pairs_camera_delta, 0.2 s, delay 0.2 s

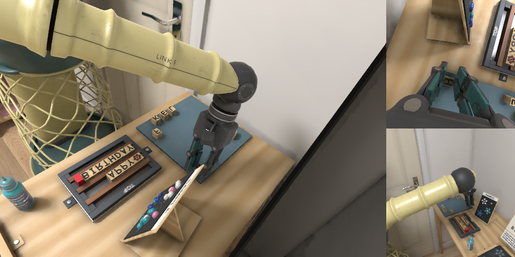R 13 96 592, -32 82 47, -75 -53 41, 25. Camera 536, 10 -69 -71

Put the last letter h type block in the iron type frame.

position x=+1 y=-9 z=-10 grip=-10
